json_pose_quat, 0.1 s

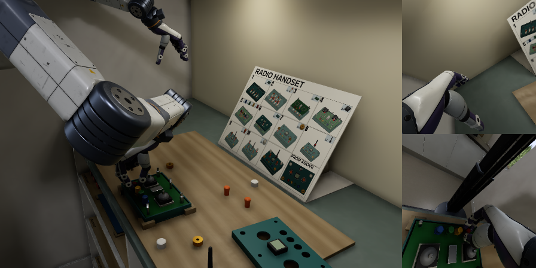R 309 -230 54, 0 0 -100, -86 50 0, 5, tips 15 37 124, 24 55 126, 7 58 125, -10 43 56, -22 42 51. L 664 167 269, 0 0 -100, -100 1 0, 96, tips 15 12 123, 21 -106 124, 4 -106 125, -13 -106 122, -28 -104 102. Base. Camera 21 -934 509, 53 75 -39, 82 -58 0
{"right": {"position": [0.309, -0.230, 0.054], "rotation": [0.000, 0.499, -0.867, -0.001], "gripper": 0.005, "thumb": [0.015, 0.037, 0.124], "index": [0.024, 0.055, 0.126], "middle": [0.007, 0.058, 0.125], "ring": [-0.010, 0.043, 0.056], "little": [-0.022, 0.042, 0.051]}, "left": {"position": [0.664, 0.167, 0.269], "rotation": [0.002, -0.704, 0.710, -0.001], "gripper": 0.096, "thumb": [0.015, 0.012, 0.123], "index": [0.021, -0.106, 0.124], "middle": [0.004, -0.106, 0.125], "ring": [-0.013, -0.106, 0.122], "little": [-0.028, -0.104, 0.102]}, "base": [0.000, 0.000, 0.000]}

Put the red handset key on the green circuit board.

{"right": {"position": [0.309, -0.230, 0.053], "gripper": 0.000, "thumb": [0.015, 0.044, 0.122], "index": [0.023, 0.052, 0.125], "middle": [0.006, 0.052, 0.123]}, "left": {"position": [0.664, 0.167, 0.268]}}
